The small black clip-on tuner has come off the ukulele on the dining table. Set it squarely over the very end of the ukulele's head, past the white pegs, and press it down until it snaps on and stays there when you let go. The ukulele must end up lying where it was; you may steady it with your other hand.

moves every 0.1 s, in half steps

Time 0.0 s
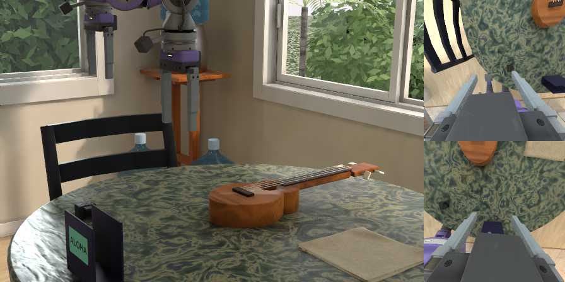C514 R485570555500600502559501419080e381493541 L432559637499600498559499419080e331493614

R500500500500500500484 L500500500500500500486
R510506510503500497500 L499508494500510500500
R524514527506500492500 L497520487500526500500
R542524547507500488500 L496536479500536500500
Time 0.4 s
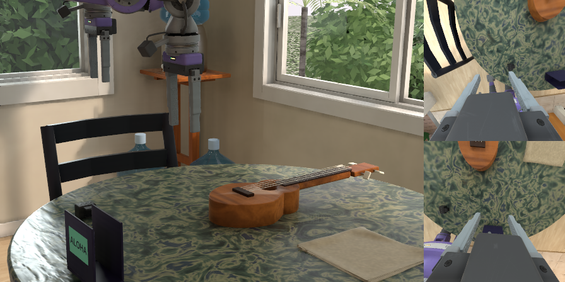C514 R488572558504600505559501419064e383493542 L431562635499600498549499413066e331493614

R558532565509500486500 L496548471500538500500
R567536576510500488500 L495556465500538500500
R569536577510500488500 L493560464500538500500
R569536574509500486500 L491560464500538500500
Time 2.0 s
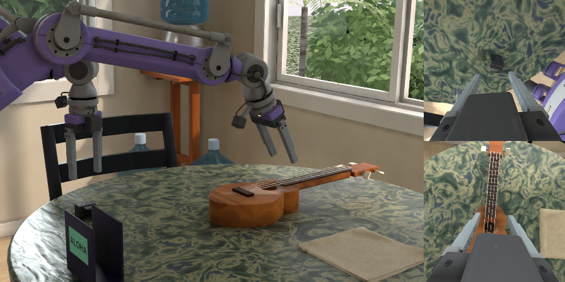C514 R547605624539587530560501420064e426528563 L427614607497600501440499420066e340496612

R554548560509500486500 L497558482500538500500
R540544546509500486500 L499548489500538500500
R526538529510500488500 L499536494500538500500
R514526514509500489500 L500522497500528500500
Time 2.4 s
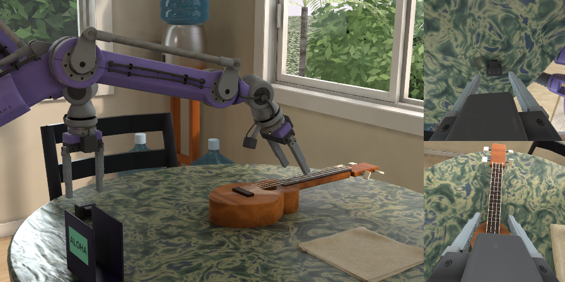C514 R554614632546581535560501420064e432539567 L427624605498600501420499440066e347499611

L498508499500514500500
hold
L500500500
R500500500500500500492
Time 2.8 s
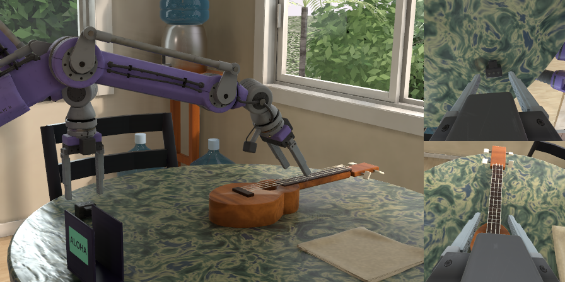C514 R555614633548580536560500420064e432539567 L427624605498600501418499443066e348499611

R509514505 L500514500500498500500
R520532514 L499532502500496500500
R528544520 L499544504
R528546520500498500500 L500544503500498500500
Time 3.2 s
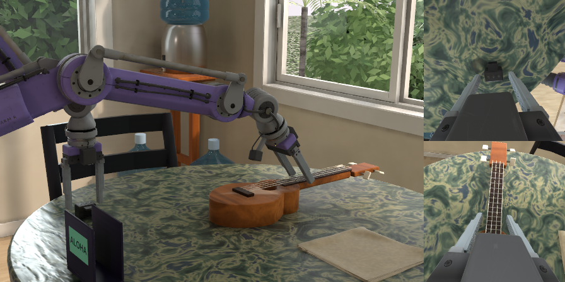C514 R559621636547580536560500420056e435548569 L427631605498600501419499442066e352501611

R521536515 L502534501
R512522510 L500520500
R506512505 L500510500
hold
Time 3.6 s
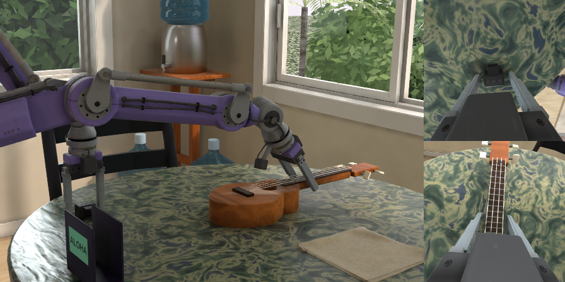C514 R562626638547580537561500421056e438559570 L427635605498600501419499441066e356503611

L500500500
R500500500500500500460 L500500500500500500460
R500500500500500500460 L500500500500500500460
R500500500500500500460 L500500500500500500460
R500500500500500500460 L500500500500500500460
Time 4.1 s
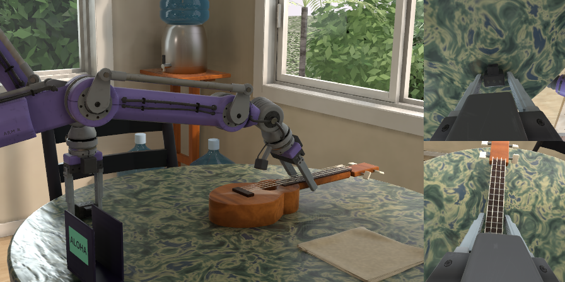C514 R562626638547580537561500421039e438559570 L427635605498600501419499441050e356503611

R500500500500500500461 L500500500500500500460
L500500500500500500490
R497500500 L500496500500500500490
R483500499500494500500 L500482500500500500490
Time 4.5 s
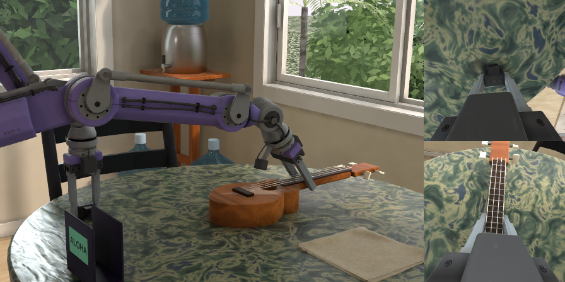C514 R562626638547580537561500421036e438559570 L427635606498600501419499441042e356503611

R465500495500486500500 L500462503
R445500489499478502500 L504442511502502501500
R430500484499474502500 L511430522503506503500
R423500481499470502500 L524432543503508503500
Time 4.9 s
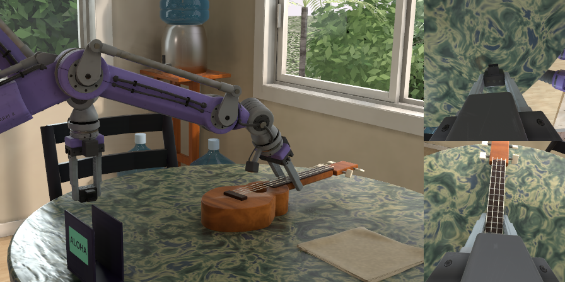C514 R553626636543580542570500429036e434543568 L428626607497600502418499442042e349499611

R420500478499466502500 L538444564505508504500
R422500475499464502500 L546468579506508502500
R425500475499464502500 L550488585506508502500
R431500474499464502500 L551496586506508502500
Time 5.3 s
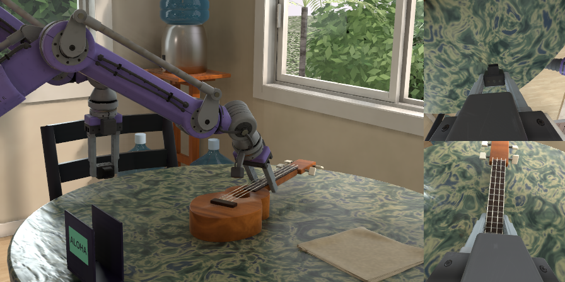C514 R534626631529580553587500451036e428530563 L438616624495600506415499448042e351501615

R436500474497464500500 L553498584506508502500
R440500472497464500500 L554500585504508501500
R442500470497464500500 L553500587504506501500
R445500473497464500500 L553500587506506502500
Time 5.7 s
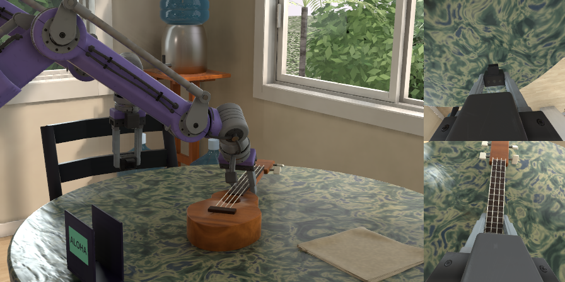C514 R520626626514580559597500477036e426525559 L449615642493599509412498453042e360507620

R446500474497464500500 L553500587506508502500
R451500475499466502500 L553500587507508501500
R452500476499466502500 L553500587507508501500
R454498478497464500500 L553500587504508501500
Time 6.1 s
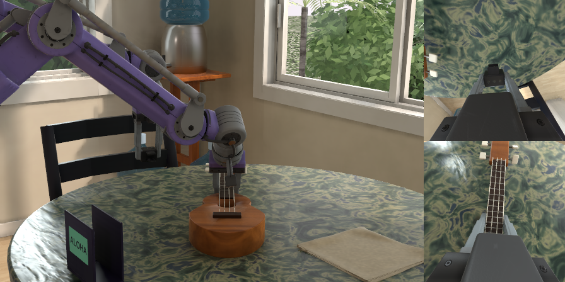C514 R508626620498580560600500504036e425523557 L460615661492599514409499458042e370517626

R455498479497466500500 L553500587504508501500
R460500483498468499500 L550504582507508501500
R465500487500472500500 L543514571507508501500
R473500488500478500500 L532528552506508499500
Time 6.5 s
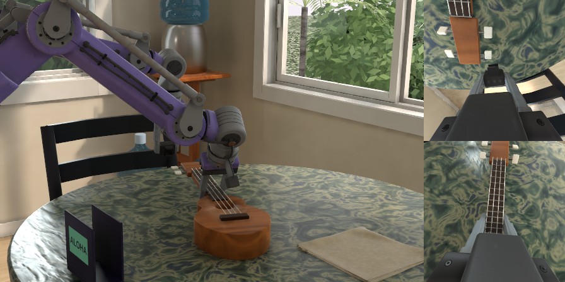C514 R499626617483580558596500528036e425522556 L471616679491598518407499463042e379531632

R481500492500486500500 L522538533504506501500
R490500497500492500500 L510536516504504501500
R496500499 L503528505
L500514500
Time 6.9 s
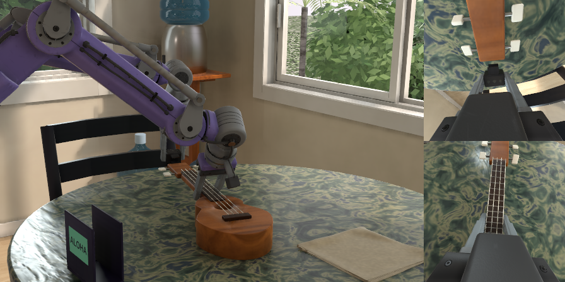C514 R496626616479580556594500535036e425522556 L474624683492597521406499466042e382538634

L500504500
hold
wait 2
L501500496
L502502491
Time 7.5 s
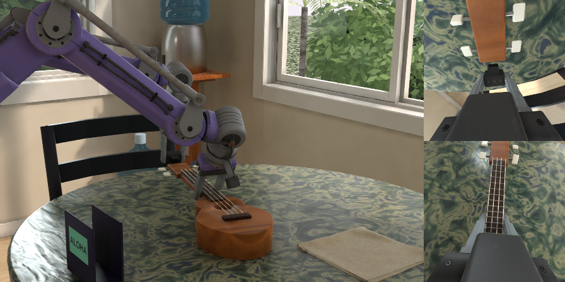C514 R496626616479580556594500535036e425522555 L474624683492597521406499466042e382538634

L502502488
L502502491
L502504494
L500508497
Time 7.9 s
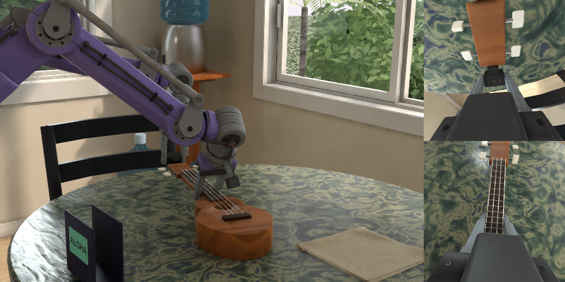C514 R496626616479580556594500534036e425522556 L474625681492597521406499466042e383538633

L500510497
L501510498
L502508494496500499500
L504504493490500497500
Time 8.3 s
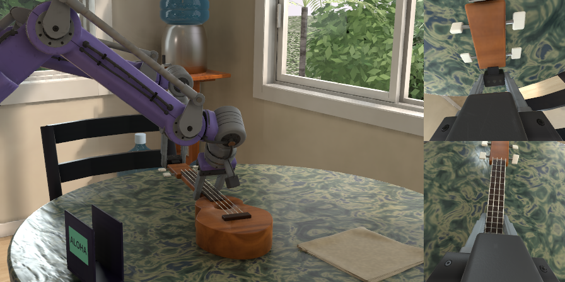C514 R496626616479580556594500534036e425522556 L475627681492598519406499466042e383539634

R500498500500500500500 L502502491487500494500
L503500490487498494500
L504500488488500496500
L503500490491500498500
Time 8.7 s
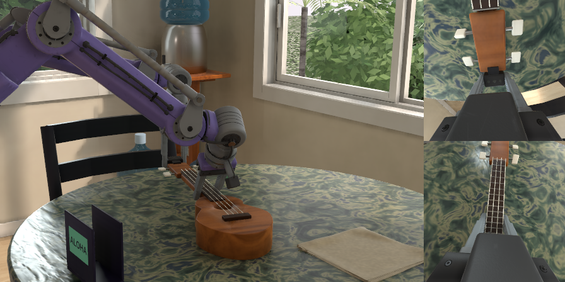C514 R496626616479580556594500534036e425522556 L476627678495599510406499466042e382538635

L502502491491500498500
L502506494490500497500
L501508496488500496500
L500510497493500496500
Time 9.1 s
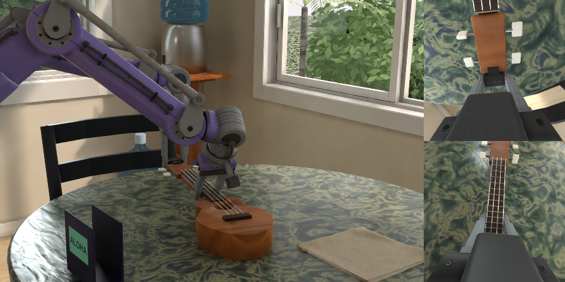C514 R496626615479580556594500535036e425522556 L476628677498600503406499466043e382539637

L500510500496500499500
L500506500
L497500503
L498494506
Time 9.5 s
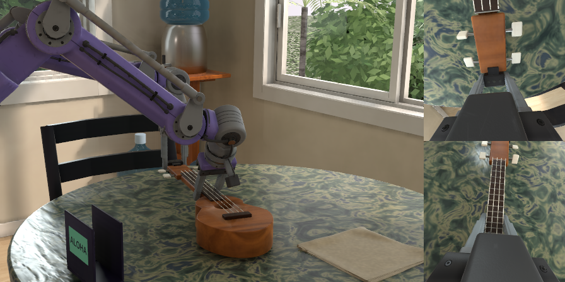C514 R496626616479581555594500535036e425522556 L476629678498600502406499466042e382539637

R500498500 L496492507
L498494506
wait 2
L500500500500500500500
hold
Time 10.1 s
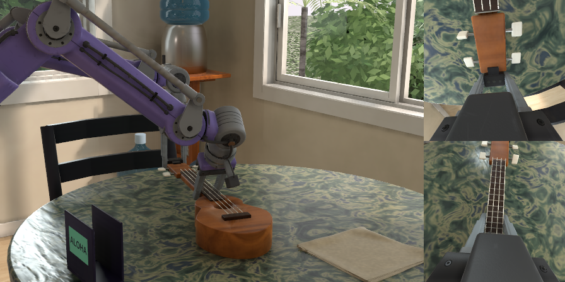C514 R496626616479580556594500535036e425522556 L476628678498600503406499466042e382539637

hold
hold
hold
L500500500
hold
hold
hold
L500500500500500500523
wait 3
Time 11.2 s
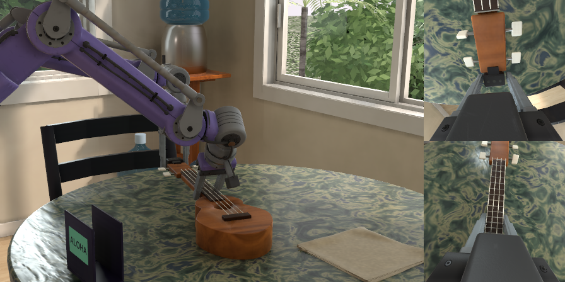C514 R496626616479580556594500534036e425522556 L476628678498600503406499466060e382539637

hold
hold
L499500502
L498500506498500499500
L495498509
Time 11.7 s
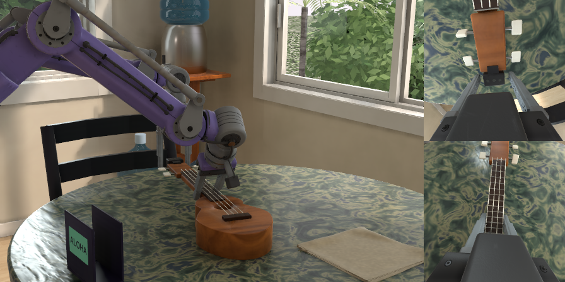C514 R496626616479580556594500534036e425522556 L475628679498600502406499466065e382539637

L495496509
L497492510
L497482510
L497466510
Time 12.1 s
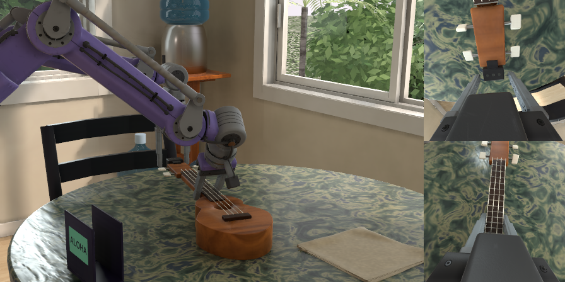C514 R496626616479580556594500534036e425522556 L475626681498600502406499466065e381539638

L498448506
R503500500500502500500 L499430502
R509500502500506500500 L498410499
R517500504498514499500 L498402499
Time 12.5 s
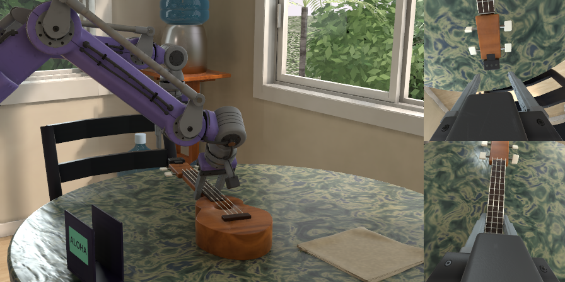C514 R497626616480580557595500532036e425522555 L474611682498600502406499466065e379535638

R526500509498522499500 L501418498
R535500513498528499500 L501444498
R543500517498530499500 L500474500
R546500519498532499500
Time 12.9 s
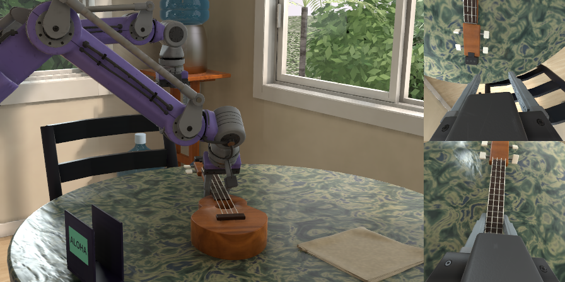C514 R505626619492580560599500513036e425522556 L474598681498600502406499466065e379534637

R548500521498534499500
R549500522498536499500
R551500523498534499500
R553500527500534500500
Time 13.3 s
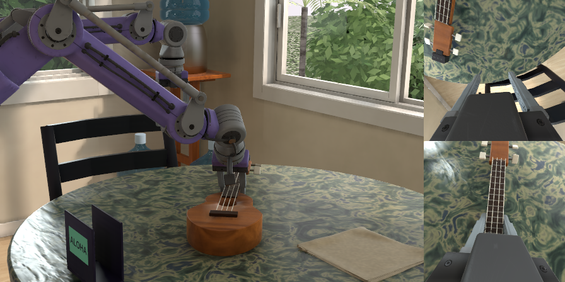C514 R515626623508580560599500486036e425524558 L474598681498600502406499466065e379534637

R555500527498534499500
R558500527498534499500
R561500527500534500500
R567498526500534500500
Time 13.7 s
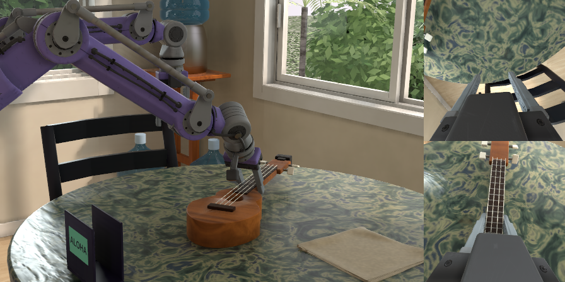C514 R527626628522580556593500463036e427528561 L474598681498600502406499466065e379534637

R568498527500534500500
R571498527499534502500
R577498526500534500500
R580498522498534499500
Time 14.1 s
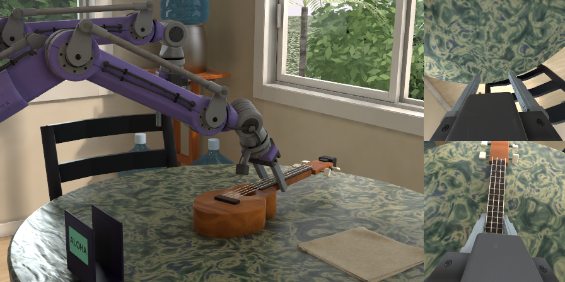C514 R542626634536580548580501439036e432537566 L474598681498600502406499466065e379534637

R576500518500530500500
R570500513500526500500
R555500509500520500500
R537500505500514500500
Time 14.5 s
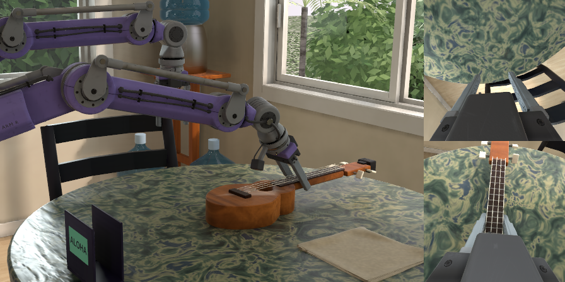C514 R559626637546580538563500422036e437555570 L474598681498600502406499466065e379534637

R519500502
hold
R500500500500500500500
hold
hold
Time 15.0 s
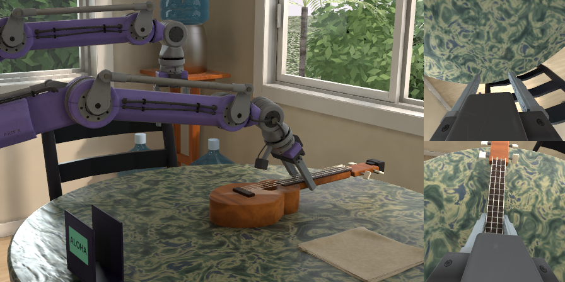C514 R562626638547580537561500421036e438560570 L474598681498600502406499466065e379534637

R498500499500500500526
hold
hold
hold
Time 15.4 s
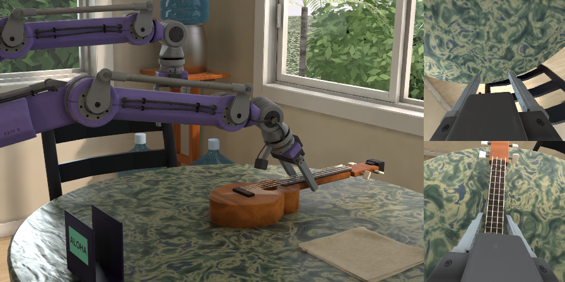C514 R562626638547580537561500421051e438559570 L474598681498600502406499466065e379534637

hold
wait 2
R500498500
R498496499
R497496497
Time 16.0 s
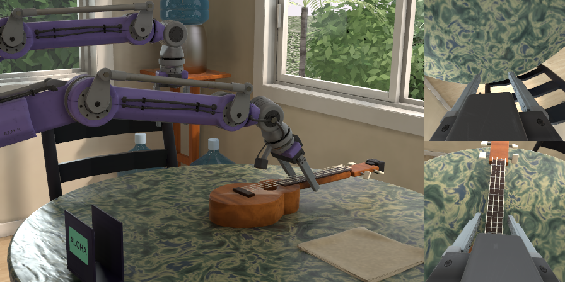C514 R562626637547580537561500421062e438559570 L474598681498600502406499466065e379534637

R494492495
R489480491
R482468488
R479460485
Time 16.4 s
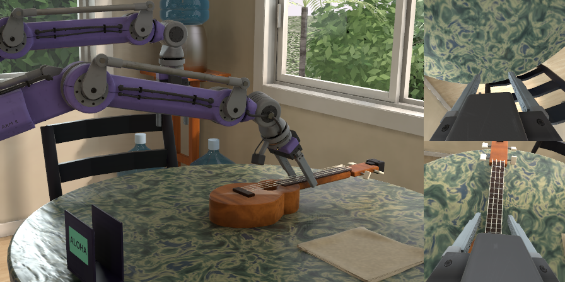C514 R559622636547580537561500421062e436550569 L474598681498600502406499466065e379534637

R475452483
R472440480
R468430476
R466428475
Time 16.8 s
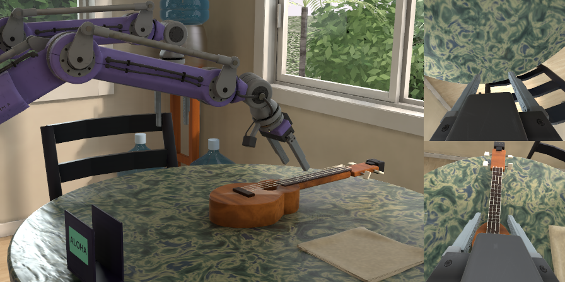C514 R554611632547580537561500421062e430535566 L474598681498600502406499466065e379534637

R469432478
R475446483
R483464489
R492482494
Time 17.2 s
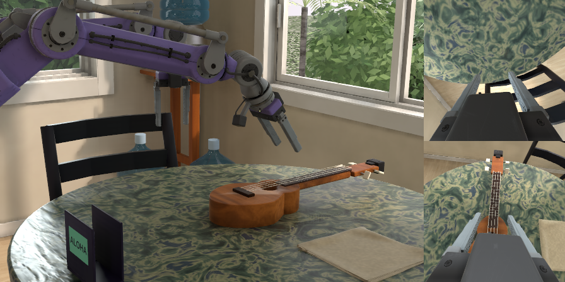C514 R548597627547580537561500421062e424525563 L474598681498600502406499466065e379534637

hold
hold
hold
hold
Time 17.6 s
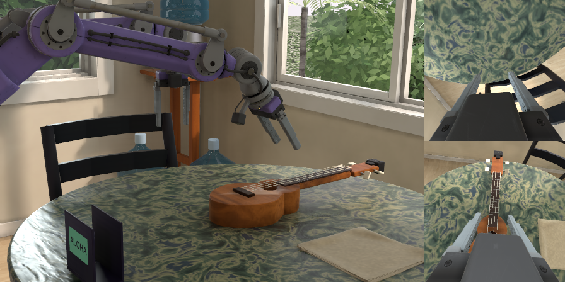C514 R547597627547580537561500421062e424524563 L474598681498600502406499466065e379534637

hold
hold
hold
hold
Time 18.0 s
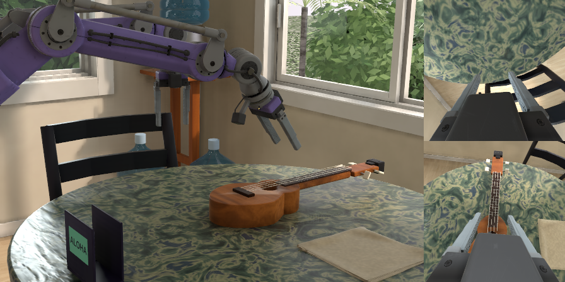C514 R547597627547580537561500421062e424524563 L474598681498600502406499466065e379534637

done
